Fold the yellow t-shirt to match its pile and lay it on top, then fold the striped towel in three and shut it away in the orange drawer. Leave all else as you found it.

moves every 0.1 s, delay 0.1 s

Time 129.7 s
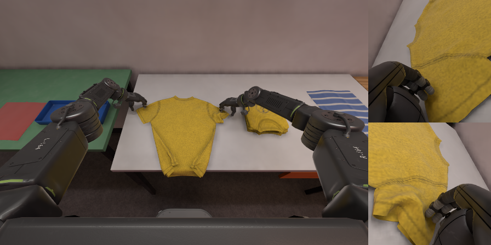C555 R558654375500600500422500563044t512511604i517568605m503568605r489568602l476570592e592578297 L438652380500600500413500451045t512490604i518432605m504432605r490431602l477430592e430580304 E500554

hold
R500499499
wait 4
R499498498
hold
hold
hold
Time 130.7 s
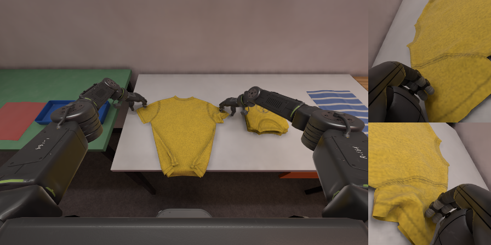C555 R558654376500600500422500563044t512511604i517568605m503568605r489568602l476570592e592578297 L438652380500600500413500451045t512490604i518432605m504432605r490431602l477430592e430580304 E500554

R499500499t500505500i500496500m500496500r500496500l500495500 L501499496t500495500i500504500m500504500r500504500l500504500
R499502499t500506500i500495500m500495500r500495500l500494500 L501500496t500494500i500505500m500505500r500505500l500505500
Ri500495500m500495500l500494500 Lt500494500
Rt500504500i500495500m500495500r500495500l500494500 Lt500495500i500504500m500505500r500505500l500505500
R499499499t500504500i500495500m500495500r500495500l501494500 L501498496500500499500t500496500i500504500m500505500r500505500l500505500
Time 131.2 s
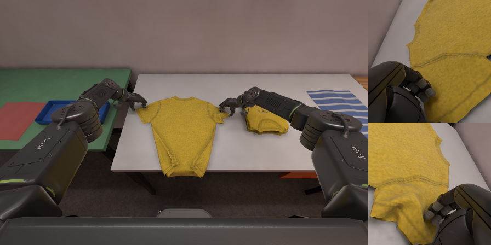C555 R557655376500600500422500563033t513517604i517562605m503563605r489563602l476563592e591579297 L438653380500600500413500451033t513483605i518437605m504437605r490437602l476436592e430580304 E500554

Rt500504500i500495500m500495500l501494500 Lt500496500i500504500l500505500
Rt500504500i500495500m500495500r500496500l500495500 Lt500496500i500504500m500505500r500504500l500505500
Rt500504500i500495500m500495500r500496500l500495500 Lt500496500i500504500m500505500r500504500l500505500
Rt500504500i500495500m500495500r500496500l500495500 Lt500496500i500504500r500504500l500505500
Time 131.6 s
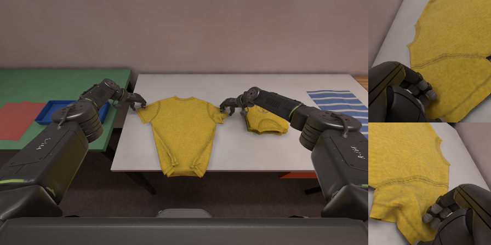C555 R557655376500600500422500563022t513521604i517556605m503556605r489557602l477556592e591579297 L438653380500600500413500451023t513479605i518442605m504444605r490442602l476442592e430580304 E500554

Rt500504500i500494500m500495500r500496500l500495500 Lt500495500i500504500m500505500r500504500l501506500
Rt500504500i500494500m500495500r500496500l500495500 Li500504500m500505500r500504500l501506500
Rt500504500i500494500m500495500r500496500l500495500 Lt500495500i500504500m500505500r500504500l500506500
Rt500505500i500494500m500495500r500496500l500495500 Lt500495500i500504500m500505500r500504500l500505500
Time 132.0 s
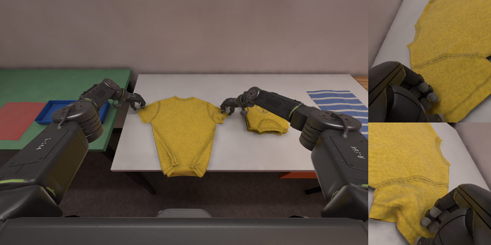C555 R557655376500600500422500563011t513526605i517549606m503550605r489552602l477550592e591579297 L438653380500600500413500451013t513474605i518447605m504449605r490447602l477450592e430580304 E500554

Rt500505500i500494500m500495500r500496500l500495500 Lt500495500i500504500m500505500r500504500l500505500
Rt500505500i500494499m500495500r500496500l500495500 Lt500495500i500504500m500505500r500504500l500505500
Rt500505500i500493499m500495500r500495500l500495500 Lt500495500i500504500m500505500r500504500
Rt500505500m500495500r500495500l500495500 Lt500495500i500504500m500505500r500504500
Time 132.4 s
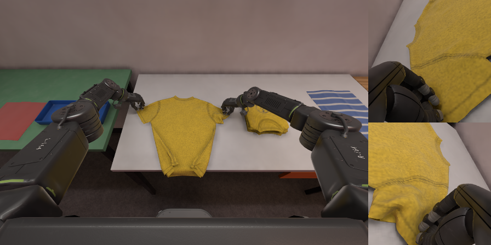C555 R557655376500600500422500563000t513531605i517542605m503544605r489547602l476544592e591579297 L438653380500600500413500451002t513468605i518452605m504455605r490452602l477455592e430580304 E500554

Rt500505500i500496499m500495500r500495500 Lt500495500i500505500r500504500
Rt500506500m500495500r500495500 Li500505500r500504500
R500498498t500507500r500495500 Lt500493498i500503499m500502499r500503500e488500497
Rt500508498i500498499m500499499r500495500e501501502 Lt501483493i499508497m500504498e478502496
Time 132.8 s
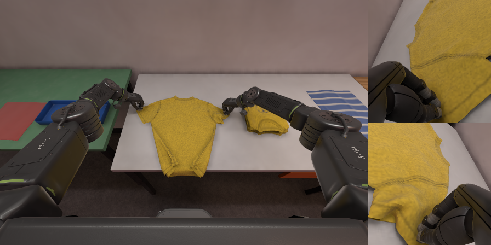C555 R557655376500600500422500563000t512533606i518541605m503539606r489541602l476540592e591579297 L439652380500600500413500451000t513465605i518456606m504458605r490457602l477456592e429580304 E500554

Rt503524490i498488495m501494496e504502502 L499498496t503473487i499513494m500507496e472504494
Rt506541477i497478488m502489493e505505501 Lt506463475i498521489m501511494e475506495
R499498499t508547466i494474483m502486491e506508501 Lt505468479i497519490m501509494e479507496
Rt508542469i494478486e507509500 Lt504482488i497513493m501505496e482509497
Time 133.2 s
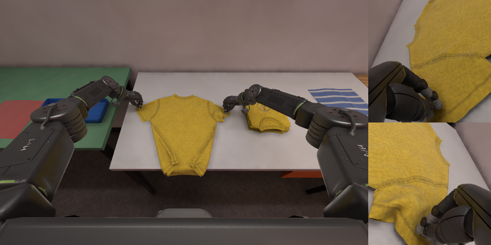C555 R557649376500600500422500563000t512546602i518537604m503538605r489538602l476540592e594575297 L438647380500600500413500451000t512447597i518461603m504464602r490457602l477456592e419576302 E500554

Rt508536471i495478485e507510500 L501498498t505483487i498514492m501504498e485510498
Rt508528477i496479486m501492496e506510500 Lt507478480i498518489m501505497e488510498
Rm501493496e505510500 Le491510499
Rt502485507i500504502m499507504r500502500e503509500 L500499498t508480484i499516491m501504498e494509499
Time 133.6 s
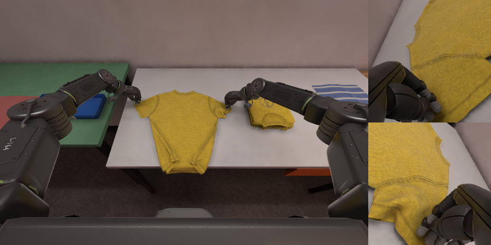C555 R557641376500600500422500563000t511554598i518536603m504533602r489538602l476540592e597569297 L438639380500600500413500451000t511444595i517463602m504465601r490457602l477456592e413571301 E500554

R500500498t502483506i500506502m499509503r500504500l501504500e502508500 Lt508480483i499516490m501504498e497508500
Re500506502 L500500498
Rl500503500
hold
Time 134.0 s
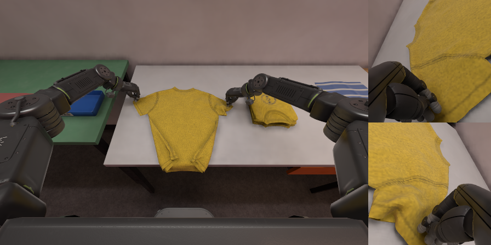C555 R557637376500600500422500563000t511548600i518540605m504533601r489541602l477544592e598567297 L438635380500600500413500451000t511444595i517463602m504466601r490457602l477456592e411569300 E500554

Rt502493503i499499499m499507503
Rt502497502i499497499
Rt503500500i499495498m500506503
Rt503504499i499493497m500504503
R500499499t503502499i499494497m500504503
Rt503505497i499493496r500501500 Lt507482484i499514491
R501496498t502494502i500503500m499512504r500508501l499507501 L500498498t505496496i500503497m500495501r499493501l499493501
R501493497t502474505i501521503m499523505r500516501l499517501 Lt502525508i501483504m499479505r499486501l499482501
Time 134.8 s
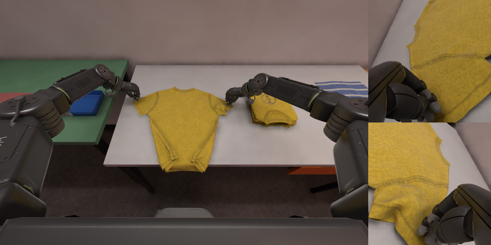C555 R557637376500600500422500563000t511550599i517537603m504533601r489542602l477544592e599567297 L438635380500600500413500451000t511444595i517463602m504466601r490457602l477456592e411569300 E500554

R502492496t502463506i502530503m499533505r499524500l499521501 L499497498t501540510i501472504m498470505r500478500l499479500
R502494497i501525502r500518499l501519499 Lt501540510m499472505l501482499
Rt501461508r501512499l502510499 Lt501539508i501478503
R500498498i501526506m499528509l501506499 Li499490500m501491500r500494500l501494499
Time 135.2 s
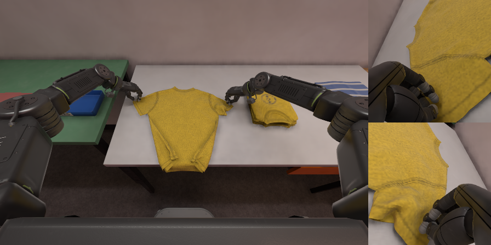C555 R558635375500600500422500563000t512549596i518539599m504539595r489565602l476567593e600566296 L438635380500600500413500451026t513477604i519438606m502439605r490436602l476434592e410569300 E500554

Ri501527507
Rm499526510r500501500
Ri502528507
hold
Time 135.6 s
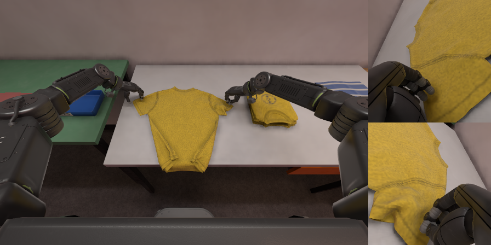C555 R558635375500600500422500563000t512548596i518539598m504540595r490569602l476570592e600566296 L438635380500600500413500451045t513490605i518432606m503432605r489432602l477430592e410569300 E500554

hold
Ri501526507
R500501499 L500500498
R500504499i501527507 L500504498
R500507498i501526507 L500508498
R500509498 L501511498
R500508499i501527507 L501510498
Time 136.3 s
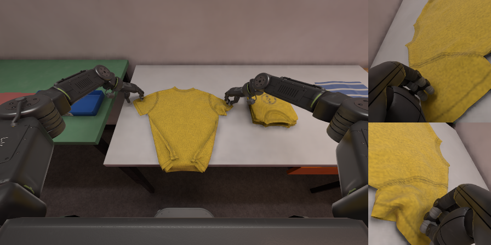C555 R558637375500600500422500563000t512548596i518539598m504540595r490569602l476570592e599567296 L438637380501600500413500451045t513490605i518432606m503432605r489432602l477430592e412571300 E500554

R500505499 L500506498
Ri501526507
Ri501527508 L500500498
R499499499i501526508
hold
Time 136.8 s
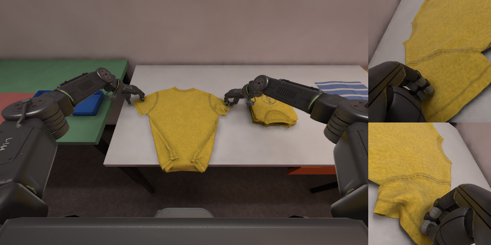C555 R558639375500600500422500563000t512548596i518539598m504540595r490569602l476570592e599568296 L438639380500600500413500451045t513490605i518431605m503432605r489432602l477430592e412572301 E500554

Ri501526507
Rt501485509i500511508m499510511r500495500l500496500 L500500499t500493500i500505500m500505500r500505500l500506500
R499499500 L501500499
R498500501i500510507m499509510r500495500l500496500 L502500500i500505500m500505500r500505500l500505500
R497500501t501489506i500507505m500507508r500495500l500496500 L503500500t500495500i500506500m500505500r500506500l500505500
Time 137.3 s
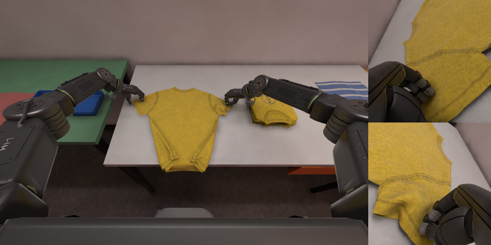C555 R558639375500600500422500563000t512547599i517537601m504538598r490564602l476567592e598568296 L438639380501600500413500451035t513484605i518436606m503437605r489436603l476435592e413572301 E500554

R497500501t501490506i500506505m500507508r500495500l500496500 Lt500495500m500505500r500506500l500506500
Rt501491505i500505504m500506507r500495500l500496500 L502500499i500506500m500505500r500506500
Rt501493504i501503502m499505506r500495500l500496500 L501500499t500495500i500506500m500505500r500506500l500505500
R499499499t501494504i501502501m499504506r500495500l501495500 Lt500495500i500506500m500505500r500506500l500505500
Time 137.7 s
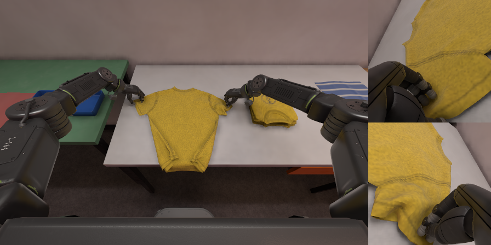C555 R557639376500600500422500563000t511546601i517536603m504536600r490558602l476562592e598568297 L439639381501600500413500451024t513479605i518442606m503443605r489444603l476441592e414572301 E500554

Rm499504505r500495500l501495500 Lt500495500i500506500m500505500r500506500l501505500
Rm499503505r500495500l500495500 Lt500495499i500506499m500505500r500506500l501505500
R499500499t502503499i499499499m500505503r500492500l500492500 Lt500495499i500507499m500505500r500506500l500505500
Rt504520489i498490495m500501500r500488500l500488500 Lt500495500i500506500m500505500r500506499l500505500
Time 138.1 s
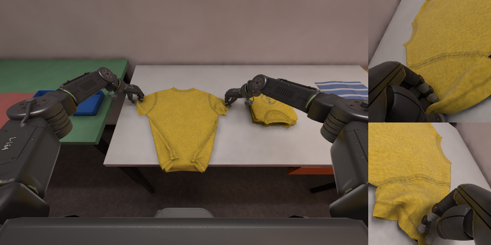C555 R557639376500600500422500563000t511545603i519540604m504534602r490551602l477555592e597568297 L439639381501600500413500451011t513473604i518449605m503449605r489451603l477448592e414572301 E500554

Rt508534476i497482490m500497498r500487500l500485500 Lm500505500r500506499l500505500
Rt509537470i497478487m501495497 Lt500496500i500505500m500504500r500506500l500505500
Rt510535472i499478487 Lt500495500i500506500m500505500r500505500l500505500
Lt500494500i500507500m500505500r500505500l500505500
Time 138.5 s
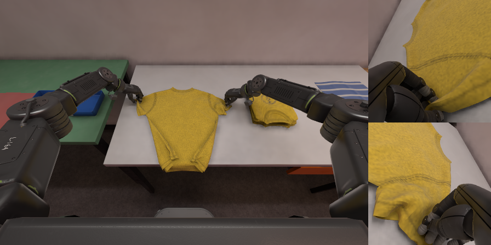C555 R557639376500600500422500563000t511554599i518538604m504534601r490539602l476540592e597569297 L439639381501600500413500451003t513469605i518453606m503454605r489458602l477454592e414572302 E500554

Rt509528476 Lt500494500i500508498m500505500l500505500
Lt500492499i500508497m500506499l500505500
Rt510526478 Lt500496499i500504499m500506500
Lt502477491i498512495m501505497
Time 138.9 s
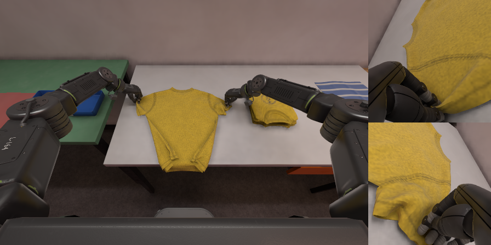C555 R557639376500600500422500563000t510556597i518538603m504534600r490538602l477540592e597569297 L439639381500600500413500451000t513471606i519458606m503458606r489461602l476460592e414572302 E500554

Lt504460479i496521489m501510494
Lt508449465i496529483m502513491
hold
R500500499
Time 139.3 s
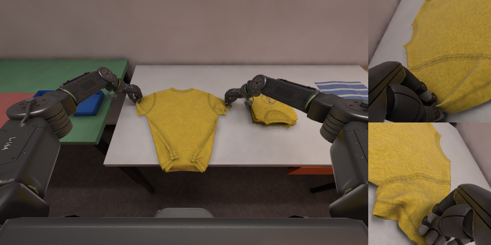C555 R557639376500600500422500563000t510556597i518538603m504534600r490538602l477540592e597569297 L439639381500600500413500451000t513468606i518457606m504459605r489461602l477460592e414572302 E500554

hold
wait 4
R501490498
R502480497
R503472497
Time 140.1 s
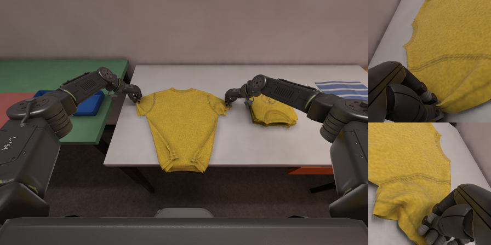C555 R557638376500600500422500563000t510556597i518538603m504534600r490538602l477540592e599567297 L439639381500600500413500451000t513468606i518457606m503460605r489461602l477460592e414572302 E500554

R502472496
R501480497
Rt502484507i500504502m499508505r500501500l500501500
R500497499t502481507r500504500l500504500
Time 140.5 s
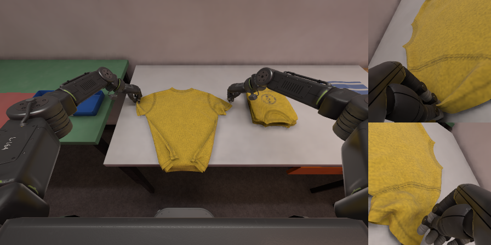C555 R558629375500600500422500563000t510556598i518538604m504534600r490538602l477540592e601563295 L439639381500600500413500451000t513468606i518457606m503460605r489461602l477460592e414572302 E500554

hold
Rt502485505
Rt502493503i499495498m500505503
Ri499509502m500511503r500509500l500508500
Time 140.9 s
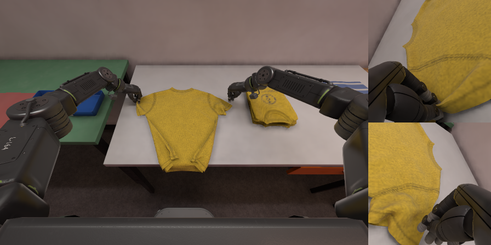C555 R558629375500600500422500563000t511551599i518541605m504534601r490542602l477544592e601563295 L439639381500600500413500451000t513468606i518457606m503460605r489461602l477460592e414572302 E500554

Ri499509502m500510501r501509500l499512501
Rm500510501r501512501l498518502
Ri499520503m500517508r501515502l500518500
Ri499521503m500518509r500515501l502517498
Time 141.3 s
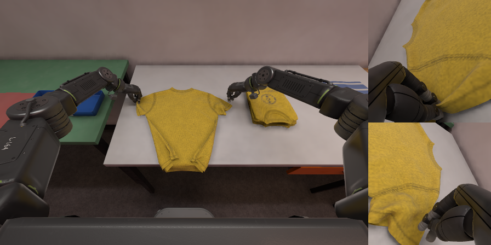C555 R558629375500600500422500563000t512554598i518546606m504536599r491556603l475562594e601563295 L439639381500600500413500451000t513468606i518457606m503460605r489461602l477460592e414572302 E500554

Ri499520502m500518509r499515500l503514497
Ri498518502m500518508r499514499l502508499
Rr499514499l501504499
Rl499504499
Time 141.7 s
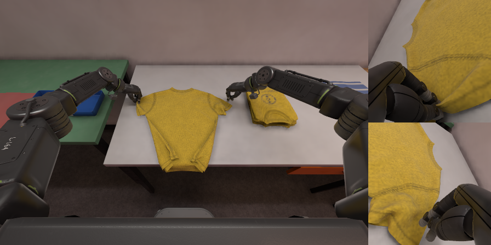C555 R558629375500600500422500563000t512554597i518550607m504537600r490574603l478576591e601563295 L439639381500600500413500451000t513468606i518457606m503460605r489461602l477460592e414572302 E500554

Ri499520501r500505499l499504498
Ri499521501
hold
Ri499521501
Ri498521501m500518508
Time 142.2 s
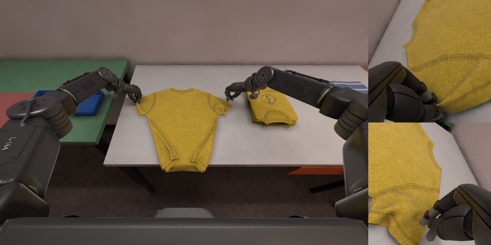C555 R558629375500600500422500563000t512555597i519554608m504538601r490579602l477577591e601563295 L439639381500600500413500451000t513468606i518457606m503460605r489461602l477460592e414572302 E500554

Rt501495499i499509499m500504502
Rt505515484i500509498
Rt506517483i501517496
Ri500515497
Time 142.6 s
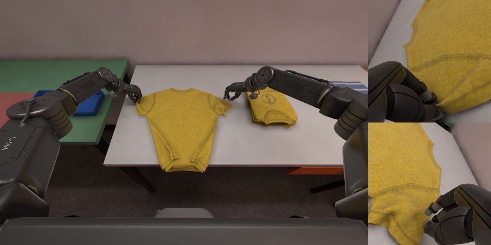C555 R558629375500600500422500563000t517556593i518576607m504547605r490579602l477577591e601563295 L439639381500600500413500451000t513468606i518457606m503460605r489461602l477460592e414572302 E500554

hold
Ri500503499
hold
hold
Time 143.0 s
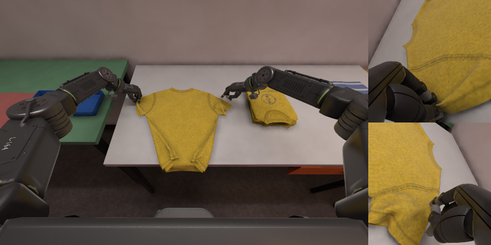C555 R558629375500600500422500563000t520564584i518588605m504546605r490579602l477578591e601563295 L439639381500600500413500451000t513468606i518457606m503460605r489461602l477460592e414572302 E500554

hold
hold
Rm500509500
Rm500510499
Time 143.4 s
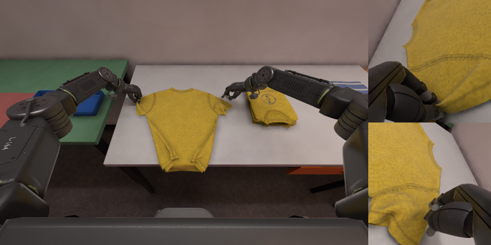C555 R558629375500600500422500563000t520563584i518586605m504547605r490579602l477578590e601563295 L439639381500600500413500451000t513468606i518457606m503460605r489461602l477460592e414572302 E500554

Rm500513502
Rm500519504
Rm500520503
Rt499499501m500518501
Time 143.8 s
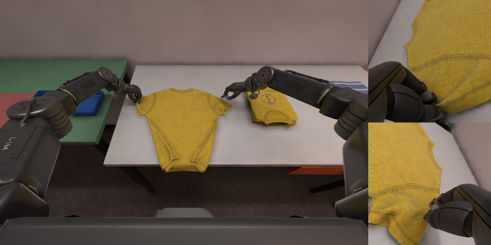C555 R558629375500600500422500563002t520563584i518587605m504568608r490579602l477579590e601563295 L439639381500600500413500451000t513468606i518457606m503460605r489461602l477460592e414572302 E500554

Rm500516498
Rt499499501m500516497
Rt500499501
Rt500499501
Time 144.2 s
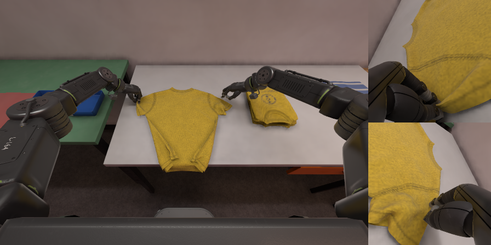C555 R558629375500600500422500563012t519562585i518587605m504588606r490579602l477579590e601563295 L439639381500600500413500451000t513468606i518457606m503460605r489461602l477460592e414572302 E500554

Rt500499501
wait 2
Rt505496503
Rt502484511
Rt503482512
